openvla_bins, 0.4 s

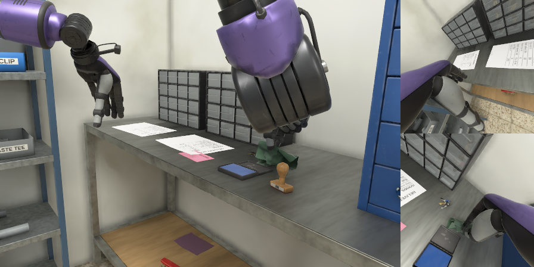R 238 31 994, -16 99 7, 76 7 65, 0, tips 27 72 216, 29 97 218, 12 79 110, -17 75 98, -39 74 89. L -351 -64 1175, -1 98 22, -11 22 -97, 168, tips 26 19 216, 37 -182 218, 7 -183 219, -22 -184 213, -49 -181 180. Camera 1207, 1 -98 -22

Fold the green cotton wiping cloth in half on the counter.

128 128 127 125 118 134 0 128 128 128 128 128 128 128 128 128 128 128 128 128 128 128 128 128 128 128 128 128 255 128 128 128 128 128 128 128 128 128 128 128 128 128 128 128
